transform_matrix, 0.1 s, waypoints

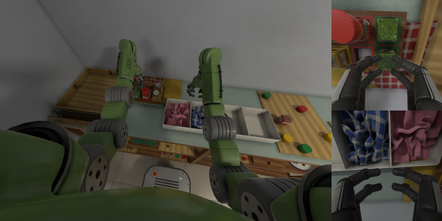R 586 -110 133, 1 1 -100, 3 100 1, 22, tips 18 -19 130, 18 19 131, -18 18 130, -18 -18 130. L 675 306 93, 0 -1 -100, -2 100 -1, 22, tips 19 19 146, 18 -20 146, -18 -18 147, -18 18 147. Base. Head 9 57. Camera 104 12 671, 53 8 -84, 15 -99 0
right matrix: -0.999 0.032 0.011 0.586 0.032 0.999 0.009 -0.110 -0.011 0.009 -1.000 0.133; gripper: 0.022; thumb: 0.018 -0.019 0.130; index: 0.018 0.019 0.131; middle: -0.018 0.018 0.130; ring: -0.018 -0.018 0.130
left matrix: -1.000 -0.016 0.004 0.675 -0.017 1.000 -0.008 0.306 -0.004 -0.008 -1.000 0.093; gripper: 0.022; thumb: 0.019 0.019 0.146; index: 0.018 -0.020 0.146; middle: -0.018 -0.018 0.147; ring: -0.018 0.018 0.147
base: 0.000 0.000 0.000
head: 0.151 1.001

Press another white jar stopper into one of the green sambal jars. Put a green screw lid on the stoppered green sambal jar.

right matrix: -0.959 -0.283 0.000 0.575 -0.283 0.959 0.000 -0.199 0.000 0.000 -1.000 0.140; middle: -0.018 0.017 0.129
left matrix: -1.000 -0.012 0.006 0.681 -0.012 1.000 -0.001 0.282 -0.005 -0.002 -1.000 0.127; gripper: 0.043; thumb: 0.018 0.032 0.146; index: 0.018 -0.032 0.146; middle: -0.018 -0.032 0.146; ring: -0.018 0.032 0.146
head: 0.154 1.000
